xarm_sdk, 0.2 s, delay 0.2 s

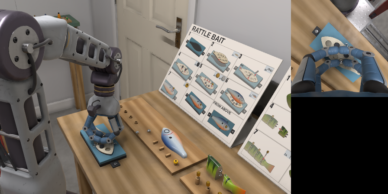R 525 168 27, -17 -17 -97, -70 71 0, 0, tips 18 -8 130, 18 5 130, -18 16 130, -18 -8 130. Camera 292 -506 589, 43 75 -50, 87 -49 0
arm.set_servo_cartesian([525.2, 168.4, 26.5, -180.0, -14.1, -135.4])
arm.set_gripper_position(0)
arm.move_thumb(18.4, -7.8, 130.3)
arm.move_index(18.4, 4.8, 130.4)
arm.move_middle(-18.4, 15.6, 130.5)
arm.move_ring(-18.4, -7.6, 130.3)

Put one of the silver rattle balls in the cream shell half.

arm.set_servo_cartesian([525.2, 168.3, 26.5, -180.0, -14.1, -135.4])
arm.set_gripper_position(103)
arm.move_thumb(18.4, -18.0, 131.3)
arm.move_index(18.4, 17.0, 130.4)
arm.move_middle(-18.4, 17.6, 130.5)
arm.move_ring(-18.4, -18.0, 130.4)
